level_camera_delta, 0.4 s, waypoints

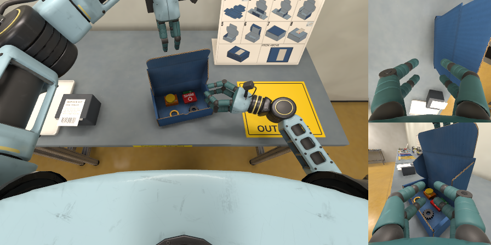R 88 446 307, -91 15 39, 39 0 92, 15, tips 18 -16 131, 19 16 131, -19 15 131, -19 -16 131. L -48 344 441, 0 100 -1, 23 -1 -97, 41, tips 19 29 131, 19 -29 131, -19 -29 131, -19 29 131. Base. Head 0 66. Camera 1419, 0 91 41, 100 0 0

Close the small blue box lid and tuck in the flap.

R405500523506533511501t500500500i500500500m500501500r500500500 L510479507501498500501t500500500i500500500m500500501r500500500 B500500500
